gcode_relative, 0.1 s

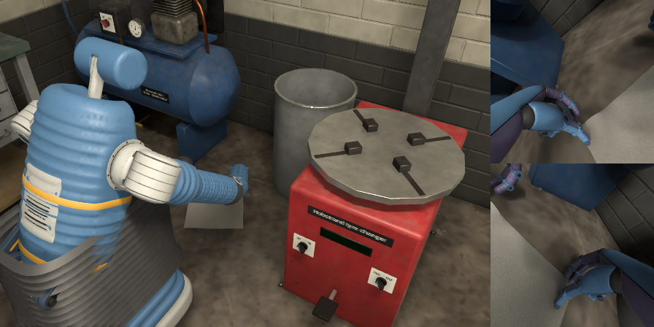R 924 34 16, -3 -2 -100, 84 54 -4, 37, tips 15 15 144, 24 67 142, 6 67 142, -9 32 70. L 815 254 31, -3 -2 -100, -86 -51 3, 37, tips 15 -15 144, 24 -67 142, 6 -67 142, -9 -31 70. Camera -512 -952 1584, 66 43 -62, 54 -84 -1

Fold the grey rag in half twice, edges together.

T1 G91 G1 X0.0 Y0.0 Z0.0 A0.0 B0.0 C0.0 S39.3
T1 M100 (middle) 1.1 -0.2 -0.2
T2 G91 G1 X-3.7 Y-2.7 Z-2.2
